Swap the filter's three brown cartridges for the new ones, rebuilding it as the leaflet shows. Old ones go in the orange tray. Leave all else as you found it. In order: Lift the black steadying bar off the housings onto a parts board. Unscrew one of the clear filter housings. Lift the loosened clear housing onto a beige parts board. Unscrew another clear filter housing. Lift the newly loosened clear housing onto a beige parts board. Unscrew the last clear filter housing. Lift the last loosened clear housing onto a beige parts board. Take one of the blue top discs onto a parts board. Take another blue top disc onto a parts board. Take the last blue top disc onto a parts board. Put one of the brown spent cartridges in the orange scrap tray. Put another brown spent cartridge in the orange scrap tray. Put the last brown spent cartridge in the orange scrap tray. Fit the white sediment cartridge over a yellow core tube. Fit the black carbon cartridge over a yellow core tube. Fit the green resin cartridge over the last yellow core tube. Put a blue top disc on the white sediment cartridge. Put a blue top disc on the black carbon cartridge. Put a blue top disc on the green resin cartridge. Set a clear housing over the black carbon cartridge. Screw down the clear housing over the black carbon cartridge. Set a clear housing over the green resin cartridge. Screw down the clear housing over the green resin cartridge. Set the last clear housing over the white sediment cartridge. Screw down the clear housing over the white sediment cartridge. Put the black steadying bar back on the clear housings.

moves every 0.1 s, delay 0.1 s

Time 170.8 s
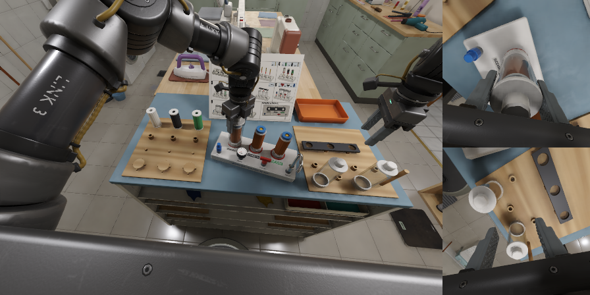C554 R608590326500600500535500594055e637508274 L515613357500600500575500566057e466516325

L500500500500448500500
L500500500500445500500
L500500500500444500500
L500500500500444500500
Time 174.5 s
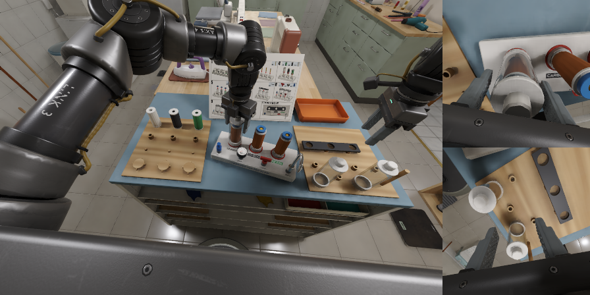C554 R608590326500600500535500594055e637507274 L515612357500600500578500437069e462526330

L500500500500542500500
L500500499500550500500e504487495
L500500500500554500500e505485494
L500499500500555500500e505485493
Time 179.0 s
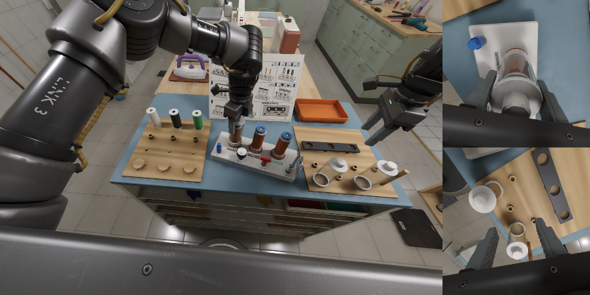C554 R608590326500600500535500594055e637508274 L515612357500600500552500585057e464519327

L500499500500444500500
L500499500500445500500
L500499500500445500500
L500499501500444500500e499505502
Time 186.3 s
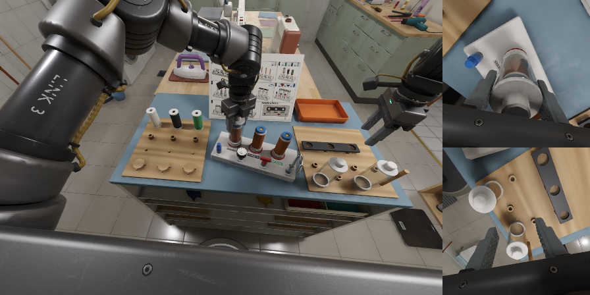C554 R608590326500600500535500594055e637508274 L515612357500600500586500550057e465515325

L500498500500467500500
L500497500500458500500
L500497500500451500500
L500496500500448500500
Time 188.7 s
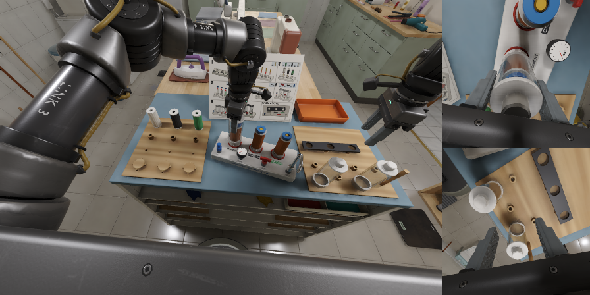C554 R609590326500600500535500594055e637508274 L515610358500600500471500404057e462524330

L500499499500500500500
hold
hold
hold
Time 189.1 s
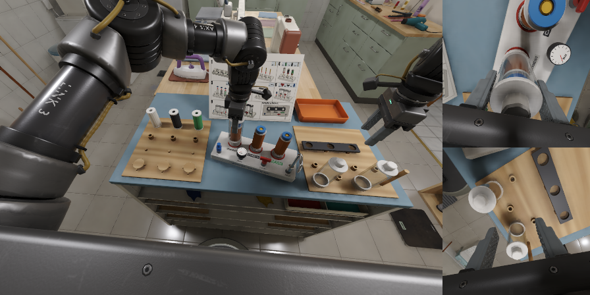C554 R608590326500600500535500594055e637508274 L515610357500600500474500404057e462524330

L500498500
L500496500
L500491500
L500486499e503486495
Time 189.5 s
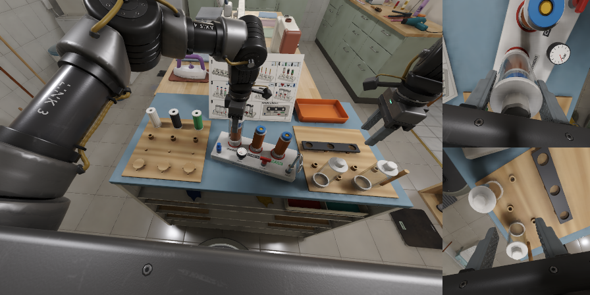C554 R608590326500600500535500594055e637508274 L515609357500600500473500404057e462524330

L499479499e503479492
L499473499e503477491
L500468499499500500500e502478491
L500466500e504475489
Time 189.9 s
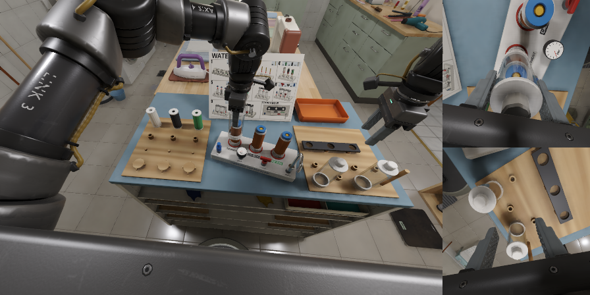C554 R608590326500600500535500594055e637507274 L515601357500600500473500404057e462517327

L500466500e505473486
L500466500
L500465500
L498465500
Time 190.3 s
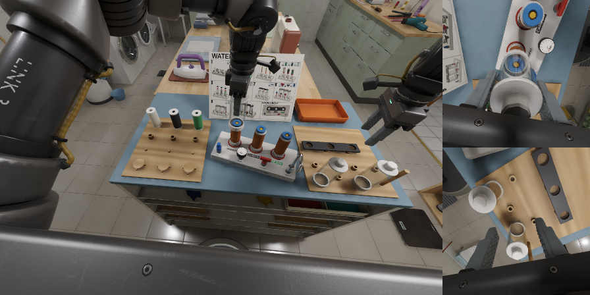C554 R608590326500600500535500594055e637508274 L515587357500600499473500404057e463507322

L494469499
L487475498500499500500e491479490
L476483497500498500500e478479493
L466490496500497500500e465483499
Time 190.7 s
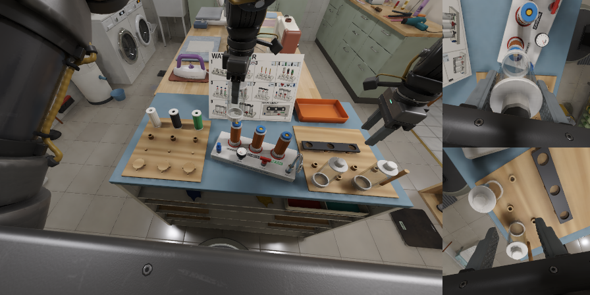C554 R608590326500600500535500594055e637508274 L512576357500600500474500403057e462500318

L455498494500497500500e453489504
L449503493500497500500
L446506493500497500500
L447507493500496500500
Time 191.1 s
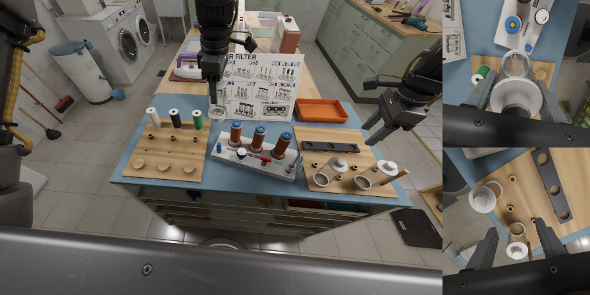C554 R608590326500600500535500594055e637508274 L494576355500600500478500402057e445494319

L448510493
L448513494499497501500
L449517496499497501500e455507498
L450521498500497500500e457509497
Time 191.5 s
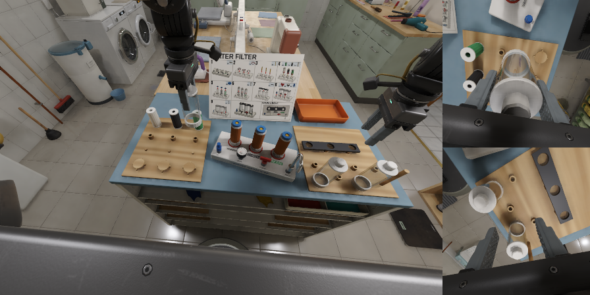C554 R608590326500600500535500594055e637508274 L473580353500600500483500402057e424496320

L451522498500497500500e458511496
L451522498500497500500
L451522498
L451523498500498500500
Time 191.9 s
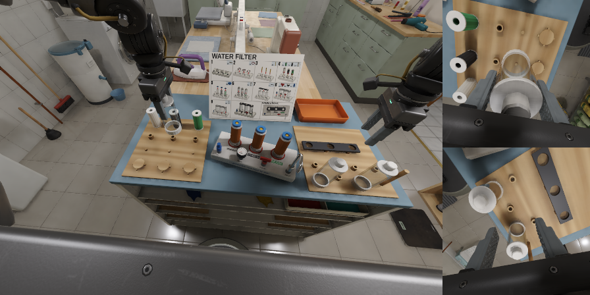C554 R608590326500600500535500594055e637508274 L454589352500600500487500401057e407500318

L453524499500497501500
L457524500500497501500
L466526500
L475529499500499500500
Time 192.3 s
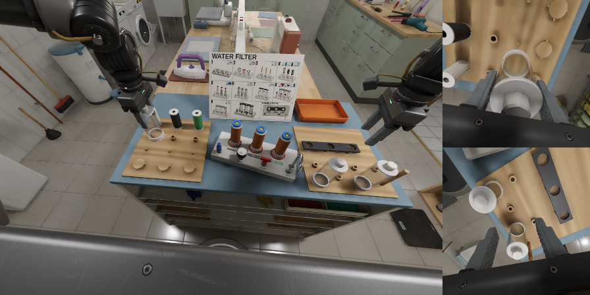C554 R609590326500600500535500594055e637508274 L436599352500600500490500401057e392508316

L486532499
L494533500
L498531500
L500528500e496525508
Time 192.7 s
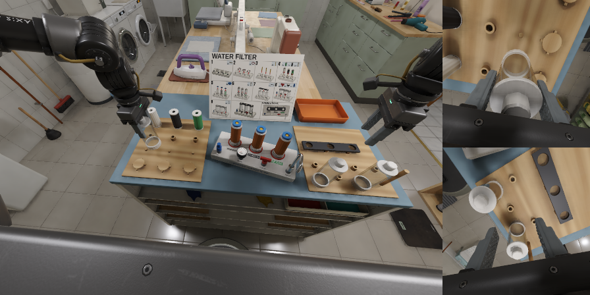C554 R609590326500600500535500594055e637508274 L431612352500600500490500400057e387516317

L500520500e496521506
L500512500
L500505500
hold
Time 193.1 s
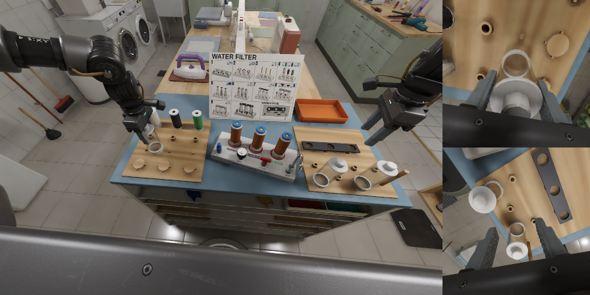C554 R609590326500600500535500594055e637508274 L431620352500600500490500400057e386524319

hold
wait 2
L500500500
L500502500
L500503500
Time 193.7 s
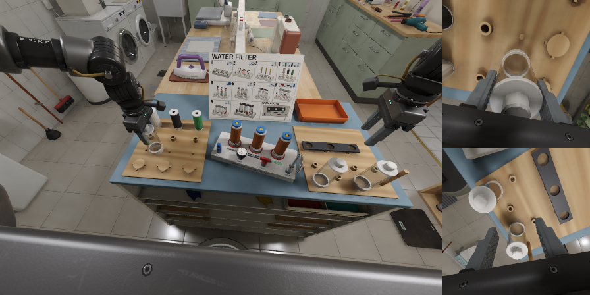C554 R609590326500600500535500594055e637508274 L430620352500600500490500400057e386524319

L500503499
L500503499
L500503500
L500503500
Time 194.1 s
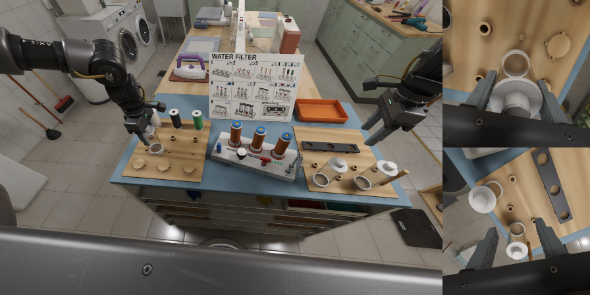C554 R608590326500600500535500594055e637508274 L430621352500600500490500400057e386525320

L500503500
L500503499
L500503500
L500499500
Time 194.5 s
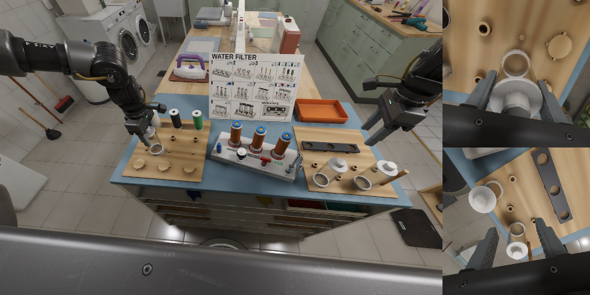C554 R608590326500600500535500594055e637508274 L431622352500600500490500400057e386526320

hold
hold
hold
hold
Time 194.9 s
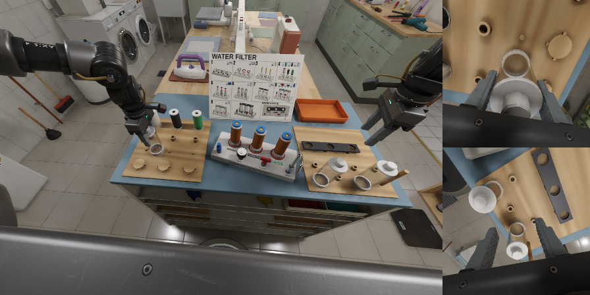C554 R608590326500600500535500594055e637508274 L431622352500600500490500400057e386526320

hold
L500500499500500500518
hold
hold
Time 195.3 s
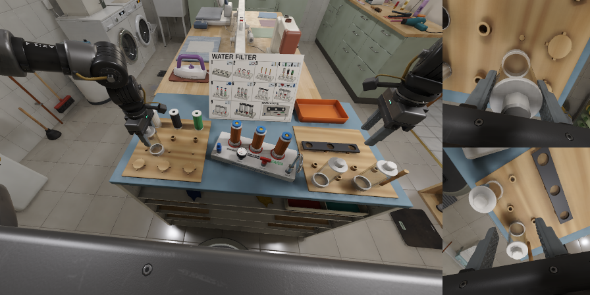C554 R608590326500600500535500594055e637508274 L431622352500600500490500400058e386526320

hold
hold
hold
L499496500
L499492500
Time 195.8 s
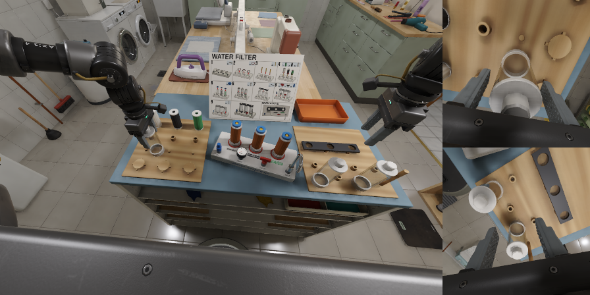C554 R608590326500600500535500594055e637508274 L430622352500600500490500400075e386526320

L500484500
L500477499
L500469500
L501465500500500500503
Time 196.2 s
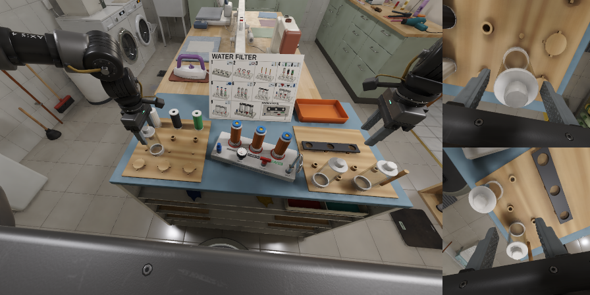C554 R608590326500600500535500594055e637508274 L430615352500600500491500400075e385523319

L504465501500503500500
L507469500500508500495
L514476501500516500500e513480499
L521482502500525500491
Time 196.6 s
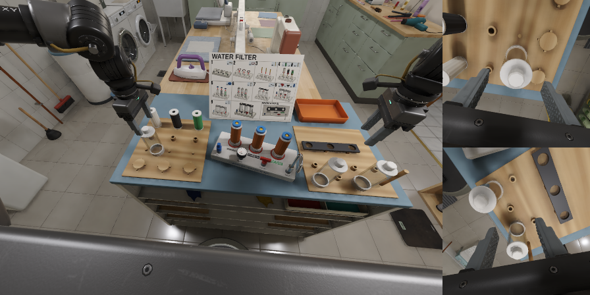C554 R608590326500600500535500594055e637508274 L432602352500600500484500401070e386516316

L528488503500533500500
L533492503499539500497
L535495503500542500500
L536495502500543500500
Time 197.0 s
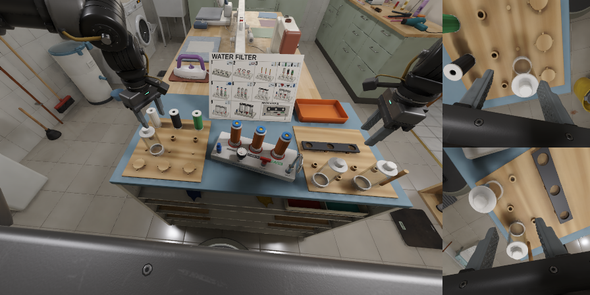C554 R608590326500600500535500594055e637508274 L444598353500600500441500420065e394510318

L535495502500542500500e532489508
L536495502500542500495e533488507
L536495502500543500500e533489506
L537496502500543500500e533492505
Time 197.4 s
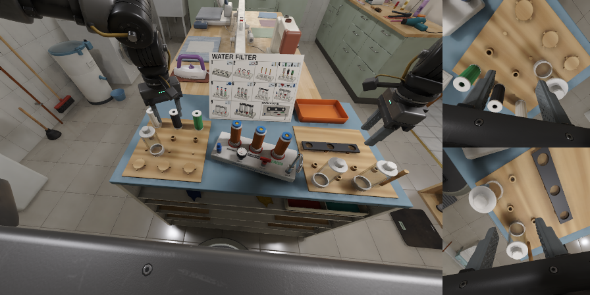C554 R608591326500600500535500594055e637508274 L458596354500600500406500466060e407506322

L536497503500542499500e533493504
L536497503500542499496
L536498503500542499500
L537501502501543500500
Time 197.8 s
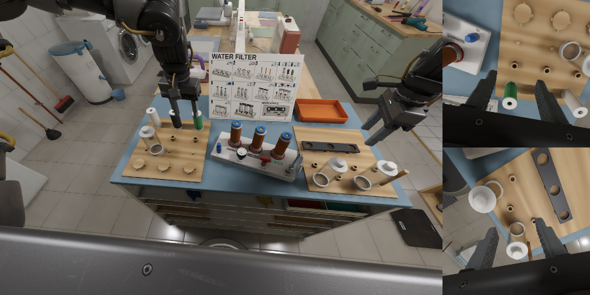C554 R608590326500600500535500594055e637508274 L472594355500600500403500524056e421503323

L538502501500543500500
L538502501500543500497
L538501502500543499500
L538502503500542499500e539496495
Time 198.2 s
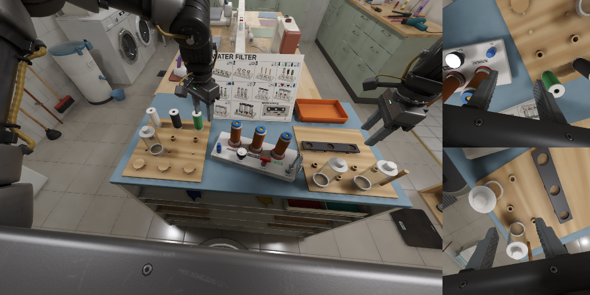C554 R608590326500600500535500594055e637508274 L487595355500600500433500574053e436502324

L537502503500542500500
L537502503501543500497
L537503503501542499507
L536504503500540499500e532510498
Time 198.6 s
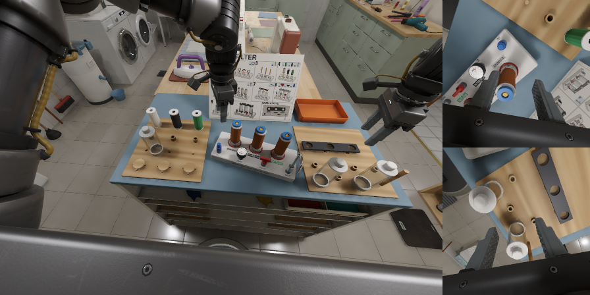C554 R608590326500600500535500594055e637508274 L502596356500600500485500599050e452501322

L530506502500535500500e526516502
L523509502500528500500e520516503
L515510501500518500500e513512502
L508508501500510500500e507509502
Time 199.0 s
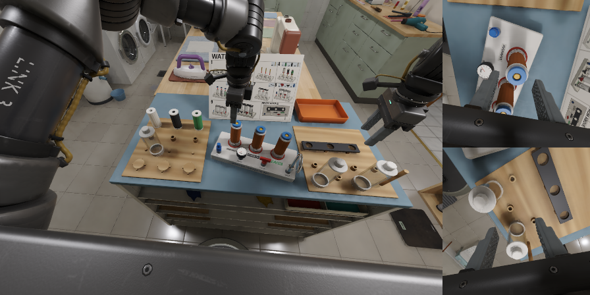C554 R608591326500600500535500594055e637508274 L513599357500600500529500596050e463506321

L503505500
hold
hold
hold
L500502500500500499503
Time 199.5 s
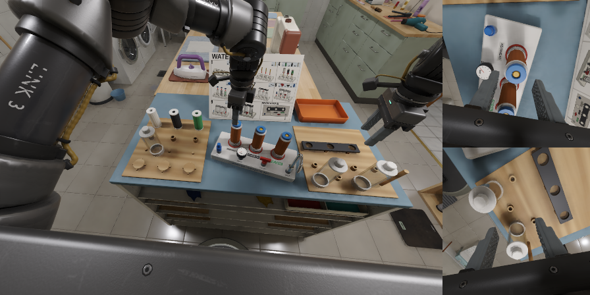C554 R608591326500600500535500594055e637508274 L515601357500600500534501594050e465508322

L499505500500500499496
L499509500
L499513500
L499516499501500500500
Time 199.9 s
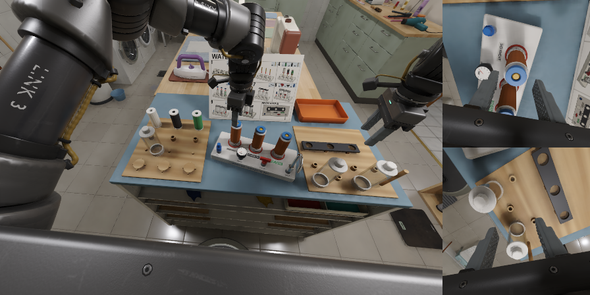C554 R608590326500600500535500594055e637508274 L515603357500600500534500594046e465509323

L499516499
L499512500
L499508500
L499504500e498506503
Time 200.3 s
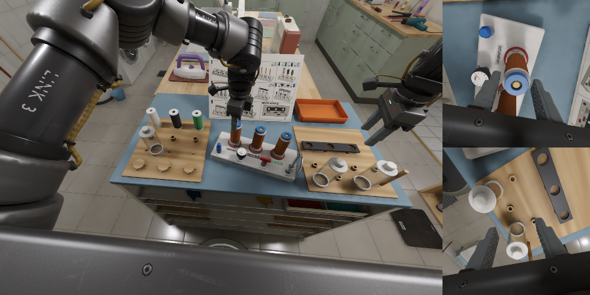C554 R608591326500600500535500594055e637508274 L514609357500600500534500594046e464513324

hold
hold
hold
L500500499500500500460
L500500499500500500460
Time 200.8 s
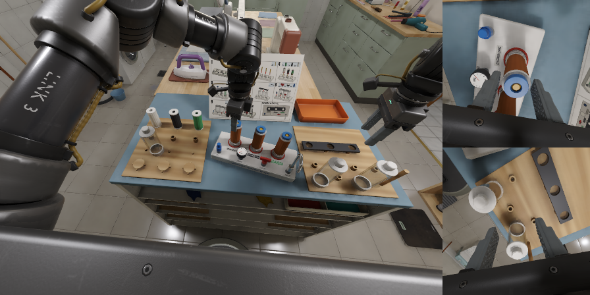C554 R608590326500600500535500594055e637508274 L514609357500600500534499594046e464514325

L500500500500500500460
hold
L499500500500500500490
L499500500500500500490
L500500500500500500490
hold
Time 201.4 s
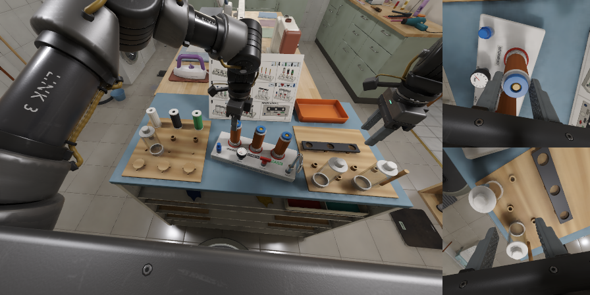C554 R608590326500600500535500594055e637508274 L514609357500600500534500594040e464514325

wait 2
L500499500
L499498500
L499497500
L499497500
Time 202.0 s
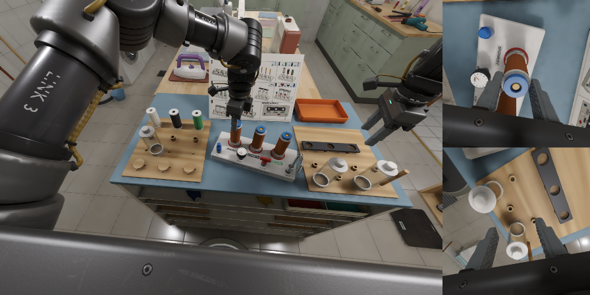C554 R608590326500600500535500594055e637508274 L514609357500600500534500594040e464514325

L500497500
hold
L500498500
hold
